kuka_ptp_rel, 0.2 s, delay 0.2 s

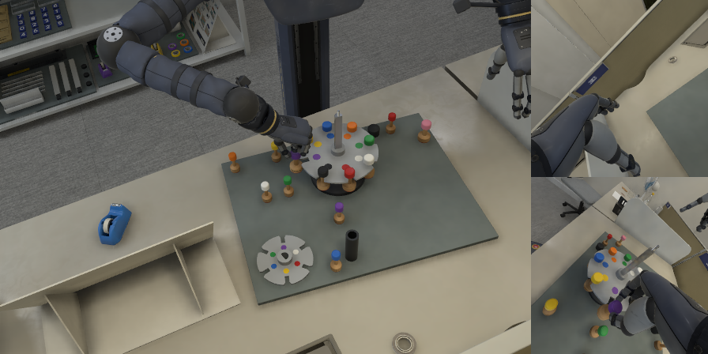R joints 76 57 -90 108 107 -54 -50, 451 -161 137, 0 1 -100, 0 100 1, 10, tips 15 30 124, 15 64 125, 7 45 63, -10 42 56, -22 41 51. L joints 62 47 -39 109 51 -97 41, 570 250 302, 0 0 -100, -100 0 0, 96, tips 15 12 123, 21 -106 124, 4 -106 125, -13 -107 122, -28 -104 102. Torso joints 680. Camera 1250 -313 1045, -63 6 -77, 21 97 -10

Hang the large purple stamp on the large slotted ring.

R: PTP_REL {A1 0.19, A2 -1.07, A3 -0.11, A4 0.51, A5 -1.05, A6 0.47, A7 1.90}
R: GRIP(0.0)
L: PTP_REL {A1 -0.04, A2 0.05, A3 0.03, A4 -0.02, A5 0.03, A6 0.06, A7 -0.04}
